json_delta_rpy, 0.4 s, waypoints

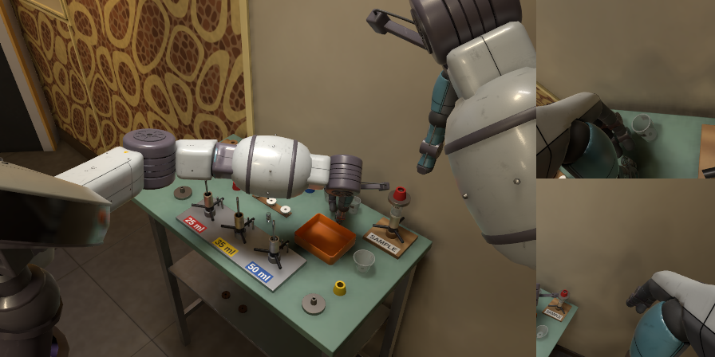R 678 -143 545, 0 0 -100, 100 0 0, 119, tips 21 -13 152, 30 130 154, 6 130 155. L 876 212 33, -1 0 -100, -63 -77 0, 23, tips 22 -36 153, 34 -79 155, 9 -80 154. Base. Camera 120 -386 934, 50 59 -63, 75 -66 -2

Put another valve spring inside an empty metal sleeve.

{"right": {"position": {"x": 0.4, "y": 0.4, "z": -0.4}, "rotation": {"roll": 0.0, "pitch": -0.1, "yaw": 0.0}, "thumb": {"thumb_x": 0.0, "thumb_y": 0.1, "thumb_z": 0.0}}, "left": {"position": {"x": -0.1, "y": 0.3, "z": -0.6}, "grip": 0.13, "thumb": {"thumb_x": 0.0, "thumb_y": -4.5, "thumb_z": 0.0}, "index": {"index_x": 0.0, "index_y": 5.5, "index_z": 0.0}, "middle": {"middle_x": 0.0, "middle_y": 3.5, "middle_z": 0.0}}}
